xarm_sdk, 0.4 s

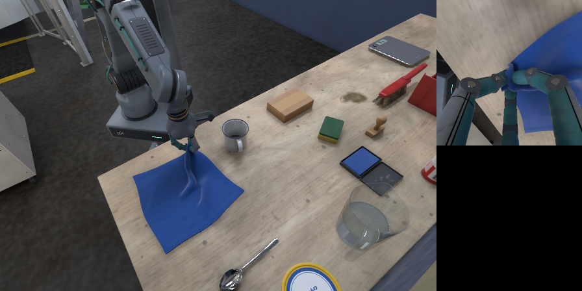R 329 327 56, -8 2 -100, 99 -14 -9, 5, tips 0 -8 146, 12 7 143, -8 7 147. Camera 810 558 662, -62 -17 -76, -19 98 -6
arm.set_servo_cartesian([328.5, 326.9, 56.0, -175.1, -0.3, 82.1])
arm.set_gripper_position(32)
arm.move_thumb(0.0, -7.6, 146.3)
arm.move_index(11.9, 6.6, 142.6)
arm.move_middle(-8.0, 7.2, 146.5)

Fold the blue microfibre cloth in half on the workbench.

arm.set_servo_cartesian([345.7, 312.3, 74.0, -170.3, 0.0, 74.7])
arm.set_gripper_position(65)
arm.move_thumb(0.0, 13.3, 133.0)
arm.move_index(-4.5, -3.0, 131.8)
arm.move_middle(18.3, -10.7, 125.7)
